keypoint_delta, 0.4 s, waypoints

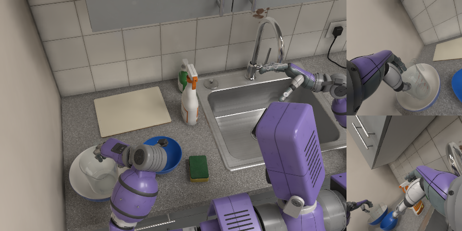R 326 836 857, -89 24 -38, -45 -38 81, 96, tips 15 -12 123, 21 106 124, 4 106 125, -13 107 122. L -191 934 626, -26 95 17, 80 31 -52, 39, tips 15 -20 124, 21 -74 126, 4 -74 125, -12 -75 122. Camera 1131, 0 76 65, 100 0 0

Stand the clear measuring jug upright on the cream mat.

R500500500 L499554499496498503503500498t500500500i500500500m500500500r500501500
